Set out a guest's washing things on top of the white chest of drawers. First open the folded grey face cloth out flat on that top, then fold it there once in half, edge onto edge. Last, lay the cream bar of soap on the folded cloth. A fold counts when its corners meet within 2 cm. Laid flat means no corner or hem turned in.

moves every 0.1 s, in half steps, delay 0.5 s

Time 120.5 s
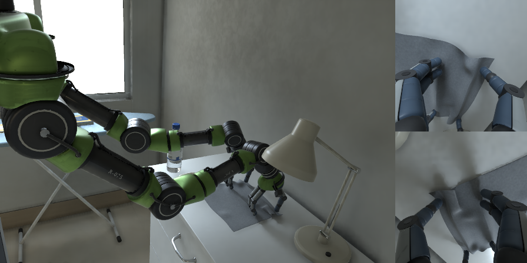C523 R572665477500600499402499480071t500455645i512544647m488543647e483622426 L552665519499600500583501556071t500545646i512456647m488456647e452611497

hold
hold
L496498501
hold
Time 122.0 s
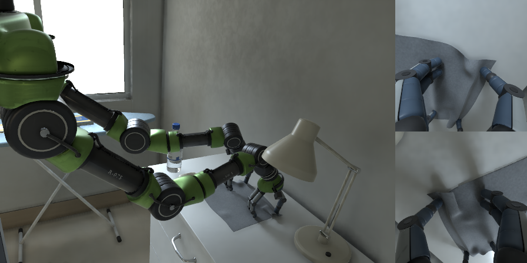C523 R572666477500600499402500480071t500455645i512544647m488543647e483622426 L552666519499600500583501556071t500545646i512456647m488456647e452611497

Rm500501500
hold
hold
Rt500490500i500510500m500509500 Lt500509500i500490500m500490500
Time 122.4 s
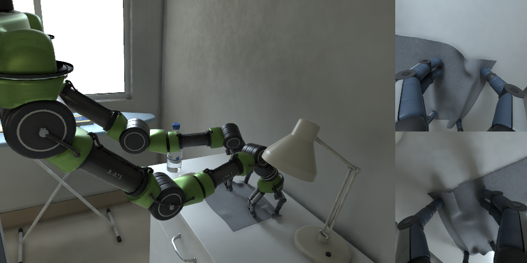C523 R572666477500600499402500480071t500455645i512544647m488543647e483622426 L552667519499600500583500556071t500545646i512456647m488456647e452611497

R500504500t500479499i500521499m500520499 L500504502t500520499i500479499m500479499
R502504500t500472498i500529498m500528498 L502504502t500528498i500471498m500472498
R504504501t500476497i500525497m500525497 L503504505t500525497i500475497m500475497
R506504501t500484497i500513498m500511499 L503504505t500517497i500488498m500490499
R506502499i500498501m500497501 L503502505i500503501m500503501
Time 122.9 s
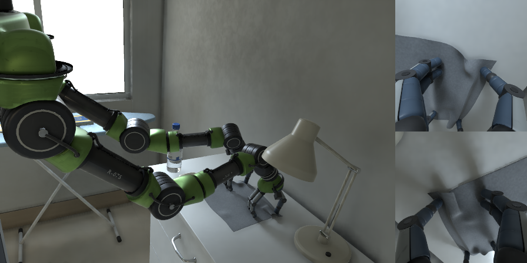C523 R572666477500600499402500480075t500453646i512545647m488545647e483622426 L552667519499600500583500555074t500546646i512455647m488454647e452611497

R506502499t500498500i500492502m500492502 L503500505t500502500i500508502m500508502
R506502501t500507503i500494502m500494502 L503502505t500498502i500504502m500504502
R506502501t500514505i500493503m500493503 L505502505t500490504i500505502m500505502
R508502502t500515505i500492503m500492503 L505504505t500485505i500507503m500507503
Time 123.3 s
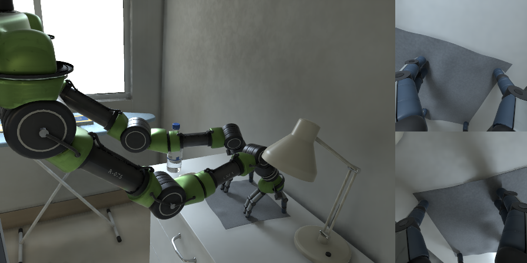C523 R573667477500600499402500480126t500424643i512575645m488574645e484621427 L553667520499600500583500555126t500576643i512425645m488426645e453610498

R506506501t500512503 L505506505t500486504i500508502m500508502
R506508499t500508502 L503506505
R506508499t500506501i500496501m500496501 L501508504t500492502
R506508499t500505501i500495501m500495501 L501508506i500504501m500504501
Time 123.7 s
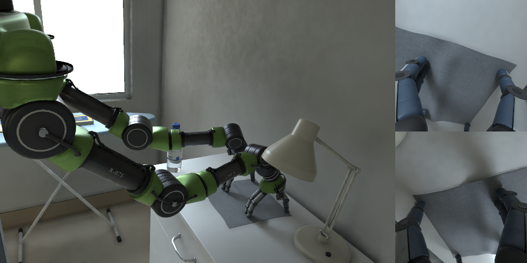C523 R574667477500600499402500480126t500426645i512570646m488569646e485620427 L554667521499600500583501555126t500577644i512430646m488430646e454607498

R506506499 L501508506t500494501
R506506499t500504501i500495501 L503508507
R506506499m500496500 Li500503500m500503500
Lt500496500m500504500
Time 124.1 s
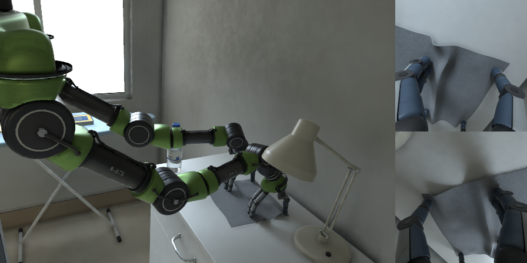C523 R576666478500600500402500481113t500435647i512566648m488566648e486618428 L556667521500600500583500556114t500567647i512436648m488436648e456605499

Rt500502500i500496500m500497500 Lt500497500i500503500
Rt500501499i500497500 Li500503500
Rt500499499i500498500m500500499 Lt500499500i500502500
Rt500498499i500499500 Lt500500499i500501500m500501500
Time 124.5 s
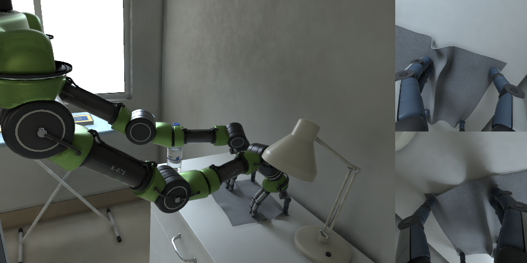C523 R577666478500600500402500481106t500440648i512563648m488562648e487617428 L557666522500600501583500556108t500562647i512437648m488437648e457603499

R497502497t500498499 L494504501t500501499i500499499m500500499
R497484497t500498499i500499499m500501500 L494484501
R495462497 L492462500
R487444493 L483442494t500505500i500495500m500495500
R476440489t500495500i500505500m500505500 L470438487500502500500m500495500
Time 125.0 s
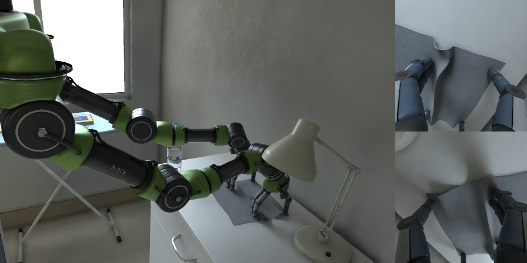C523 R578666478500600500402500481104t500440647i512562648m488561647e487617428 L557667522500600500583500556105t500562646i512439648m488439648e457602499

R475456490 L470454487i500497500
hold
hold
hold
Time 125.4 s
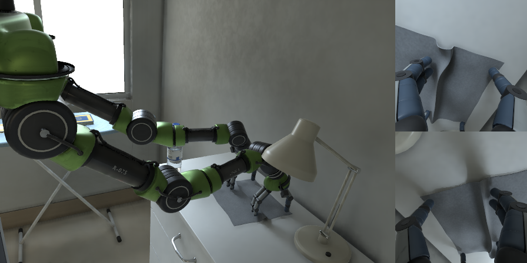C523 R577662477500600499402500481106t500438646i512561647m488562647e487617428 L557663522499600500583501556109t500564646i512437647m488438647e456604499

hold
hold
hold
R479496493500498498500t500504500i500496500m500496500 L480496498501502496500t500496500i500504500m500504500
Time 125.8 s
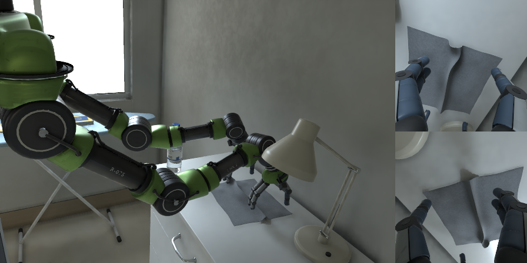C523 R574657476500600499402500480116t500433646i512566647m488566647e486619427 L553657521499600500584501555116t500567646i512434647m488434647e453609498

R463496490501496494500t500511500i500489500m500489500 L468496495503506495500t500489500i500511500m500511500
R450498487502496492500i500489500m500489500 L454498494504508493500t500489500i500511500m500511500
R444496485502496492500t500510499i500489499m500489499 L448496493504510493500t500489500i500511500m500511500
R442498485501494494500t500510500i500489500m500489500 L446498492504510491500t500489500i500511500m500511500
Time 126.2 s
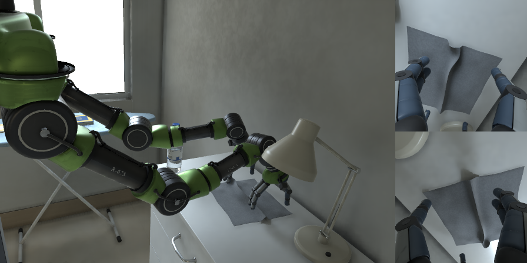C523 R575657476500600499402500480116t500433646i512566647m488567647e486619427 L554657521499600500584501555116t500567646i512434647m488434647e453609498

R442498485501494494500t500501500i500499500m500499500 L448500493504510491500t500499500i500501500m500501500
R444502485504494493500t500505500i500496500m500496500 L452510493504510493500t500495500i500503500m500504500
R446506486504494493500i500496500m500496500 L461518493t500500499i500499500m500499500
R456518486 L471526493502504498500t500497500i500503500m500503500
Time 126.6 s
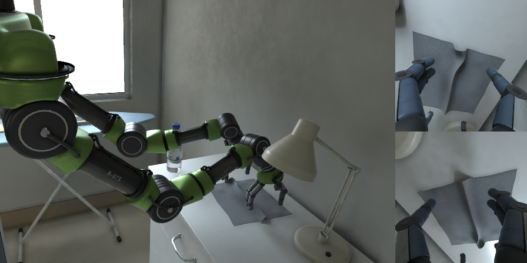C523 R568657475503600500402503479093t500445646i512554647m488555647e480626424 L548657520503600502586497552092t500556646i512446647m488446647e447618497

R466528488t500501500i500498500m500499500 L481528494t500498500
R479530491t500505500i500496500m500496500 L489526495i500501500m500501500
R487528495t500502500i500498500m500499500 L493520496t500494500i500503500m500504500
R492520498t500505500i500496500m500496500 L497516497t500499500i500500499m500501500
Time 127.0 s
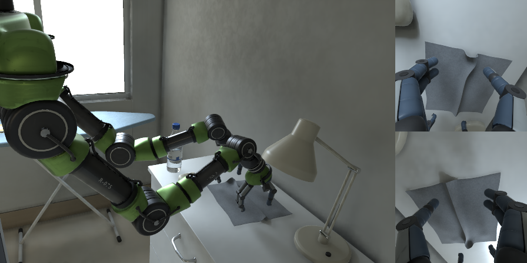C523 R559657472508600502403508475080t500451646i512548647m488549647e471634420 L540658519507600504588492547082t500550646i512451647m488451647e438627496

R494518499t500499500i500501500m500501500 L496512499t500496500i500504500m500504500
R496514499m500501500 L496510499t500501500i500501500m500501500
R498512500m500501500 L496510499
R498508500 L498508500t500502500
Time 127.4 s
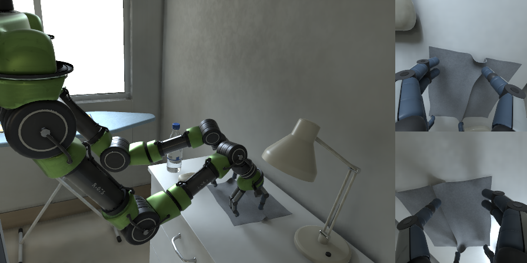C523 R555662471508600503404509474073t500455646i512545647m488545647e467637418 L538662518508600504588491546077t500547646i512452647m488452647e435630495

Lt500502500
hold
hold
hold
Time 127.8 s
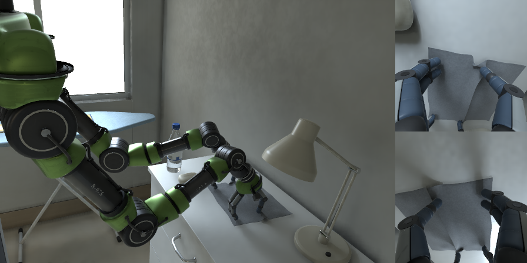C523 R555664471508600503404509474074t500454646i512545647m488545647e466638417 L538664518508600504588491546074t500546646i512455647m488455647e434630495

Lt500499500
hold
R498500500
R498502500 L498500500
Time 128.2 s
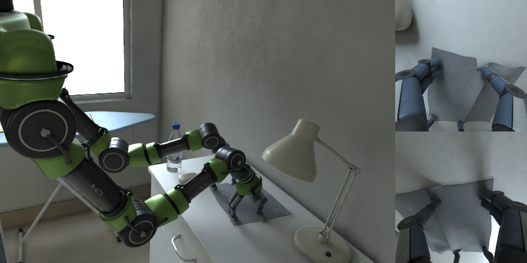C523 R555665471508600503404509474074t500454646i512545647m488545647e466638417 L538665518508600504588491546075t500547646i512454647m488455647e434631495

R497504497 L495502497
R493504494 L489502493t500499500
R488504489 L480502487
R483504484 L472502479t500498500
R478504479m500501500 L465502474t500499500
R473504475 L458504468
R471504473m500502500 L456506466
R471506473i500502500 L452506465
R473506474 L456506466m500498500
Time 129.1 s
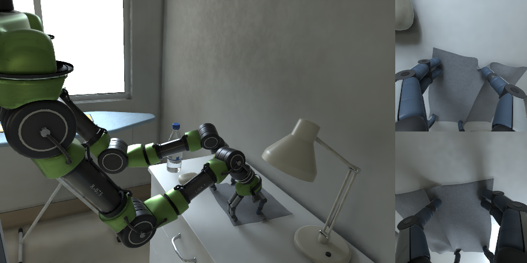C523 R554665470508600503404509474073t500454646i512545646m488545647e465639416 L536665517508600504588491546075t500547646i512454647m488455647e432632494

R476506478 L461508471
R480506481i500503501 L468508477m500497500
R487506487m500502501 L477506485i500498500m500496500
R490506490 L484506490i500497500
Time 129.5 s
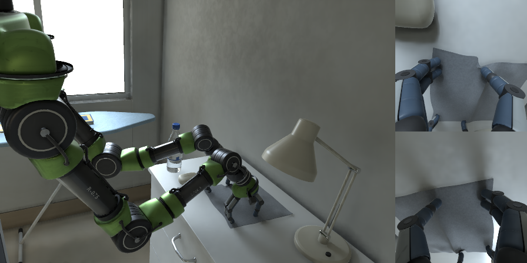C523 R550665466508600503404509474073t500454646i512544646m488545646e461641413 L530666512508600504588491546073t500546646i512455647m488456647e427636492

Rm500502501 L491506494
Ri500503500m500502500 Li500497500m500496500
Lm500496500
Rm500503500 Li500497500
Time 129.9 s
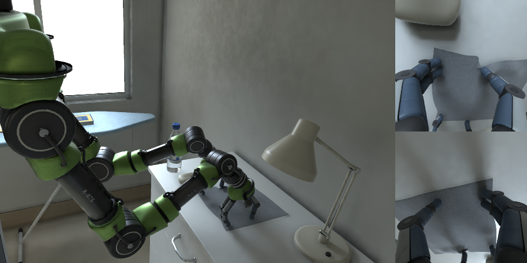C523 R547665463508600503404509474073t500454646i512545646m488545646e459643411 L524666508508600504588491546072t500546646i512456646m488457646e422639490

Ri500503500
R497502497t500504499i500497500m500497500 L498502500t500496500i500504501m500503501
R496486499t500512500i500488500m500488500 L498484500t500488500i500512501m500512501
R496464499t500512500i500488500m500488500 L496464499t500488500i500512501m500512501
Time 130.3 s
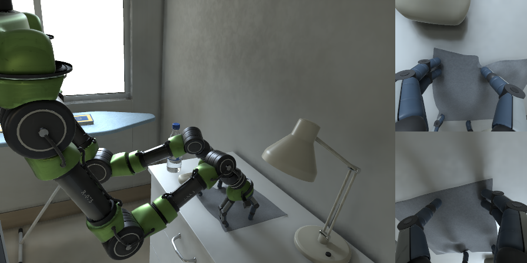C523 R546665462508600503404508474074t500454646i512545646m488545647e458643411 L523666507507600504588492546074t500546646i512454646m488454646e422640490

R495448497498502502500t500512500i500488500m500488500 L495448497498500502500t500488500i500512500m500512500
R487442493497504505500t500511500i500488500m500488500 L487440493497500505500t500489500i500512500m500512500
R481446492495506511500t500503500i500498500m500498500 L481444492494502509500t500496499i500503499m500503499
R479454491495508513500t500502500i500498500m500498500 L479452491493502511500t500497500i500503500m500503500
R483468492t500502500i500499500m500499500 L483470492t500498500i500502500m500502500
Rt500506499i500495499m500495499 L491484496497500505500t500494499i500505499m500505499
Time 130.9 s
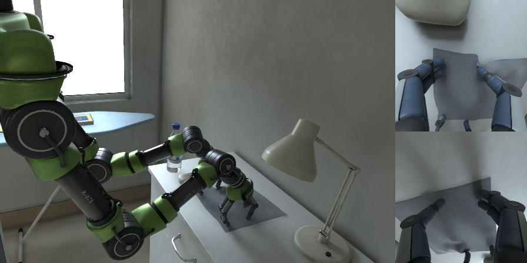C523 R546663462508600502404508474053t500465646i512535647m488536647e459643412 L523663507507600504588492546054t500535646i512464647m488464647e423639490

Rt500501500i500499500m500499500 Lt500499500i500501500m500501500
Rt500504499i500497499m500497499 Lt500496499i500503499m500503499
R498498500t500499500i500499500m500498500 Lt500501500i500501500m500501500
Rt500502500
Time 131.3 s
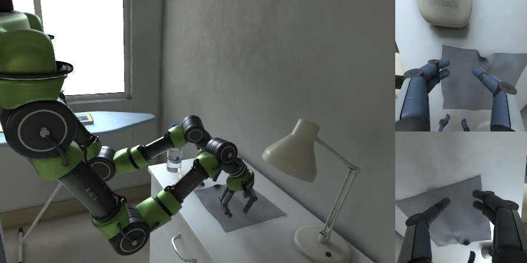C523 R543654461502600500403502478041t500471646i512529647m488530647e462640414 L520654505503600501589497546040t500528645i512471647m488471647e426637490

Rt500505499i500497500m500497500 Lt500502501
Rt500499501i500499501m500500501
hold
R500500500t500496501 L500500500
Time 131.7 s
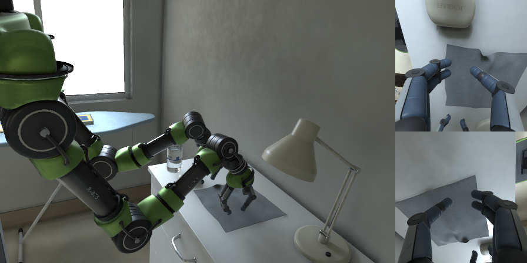C523 R542653460501600499402501478033t500475645i512526646m488526646e463640414 L519653505501600500589499546033t500525645i512475646m488475646e426637491

hold
hold
hold
hold
L519504515t500509500i500491501m500491501
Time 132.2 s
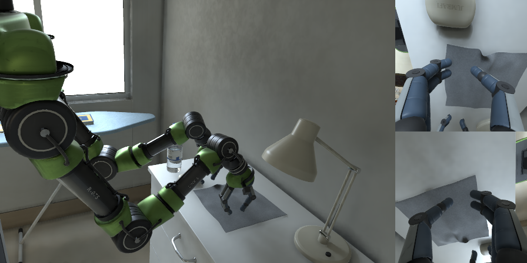C523 R543653460501600499402501478033t500475646i512525647m488525647e463640414 L519653505501600500589499546034t500526646i512475646m488475646e426637491

L541510530t500511500i500489501m500489501
L562516543i500491500m500491500
L567524548
L557536539
L539548527
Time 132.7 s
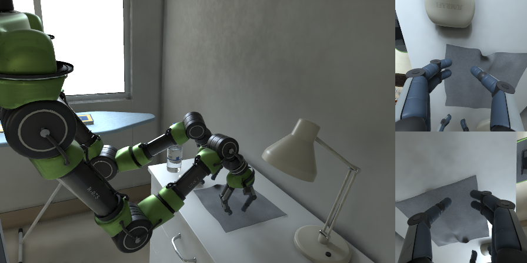C523 R543653461501600499402501478034t500474646i512525647m488526647e463640414 L520653505501600500589499546035t500527646i512475646m488475646e427636491

L521546515
L509536506
R496498499 L502528502
L500522500
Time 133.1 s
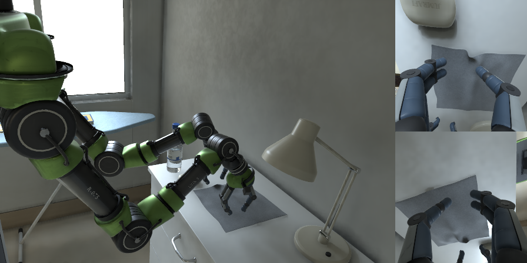C523 R543653461501600499402501478034t500474646i512525647m488526647e463640414 L530657511500600500589500546055t500537646i512465647m488465647e434631494

L498514500
hold
hold
hold
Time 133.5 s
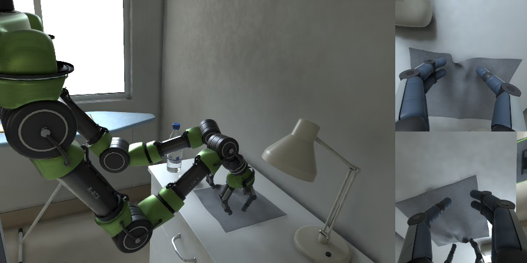C523 R543653461501600499402501478034t500474646i512525647m488526647e463640414 L534664514500600500589500546055t500537646i512464647m488464647e435630495

L498500500
Li500499500
hold
L498502500
